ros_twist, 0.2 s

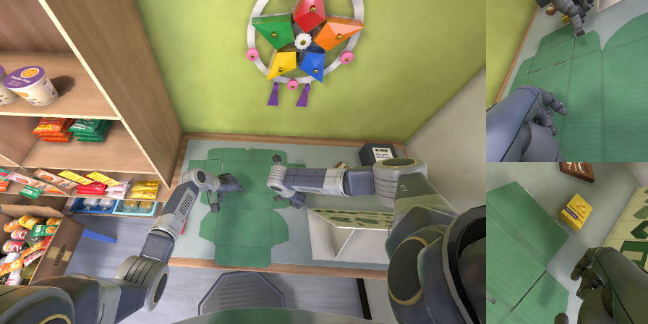R 420 -218 878, -1 21 -98, 2 -98 -21, 30, tips 16 16 107, 16 78 107, 6 44 74, -10 40 66, -21 39 60. L 459 6 883, 0 1 -100, -36 93 1, 49, tips 15 -3 125, 15 -91 125, 6 -43 74, -10 -40 66, -22 -39 59. Base. Head -6 57. Camera 104 -8 1687, 54 -5 -84, -10 -99 0

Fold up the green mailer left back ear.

right_twist: {linear: {x: -0.006, y: -0.011, z: -0.056}, angular: {x: 0.01, y: 0.01, z: 0.04}}
right_gripper: {position: 0.030}
right_thumb: {thumb_x: 0.000, thumb_y: 0.000, thumb_z: 0.000}
right_index: {index_x: 0.000, index_y: 0.000, index_z: 0.000}
right_middle: {middle_x: 0.000, middle_y: 0.000, middle_z: 0.000}
right_ring: {ring_x: 0.000, ring_y: 0.000, ring_z: 0.000}
right_little: {little_x: 0.000, little_y: 0.000, little_z: 0.000}
left_twist: {linear: {x: 0.000, y: -0.004, z: -0.074}, angular: {x: 0.00, y: 0.00, z: 0.00}}
left_gripper: {position: 0.049}
left_thumb: {thumb_x: 0.000, thumb_y: 0.000, thumb_z: 0.000}
left_index: {index_x: 0.000, index_y: 0.000, index_z: 0.000}
left_middle: {middle_x: 0.000, middle_y: 0.000, middle_z: 0.000}
left_ring: {ring_x: 0.000, ring_y: 0.000, ring_z: 0.000}
left_little: {little_x: 0.000, little_y: 0.000, little_z: 0.000}
cmd_vel: {linear: {x: 0.000, y: 0.000}, angular: {z: 0.00}}
head: {pan: 0.00, tilt: 0.00}
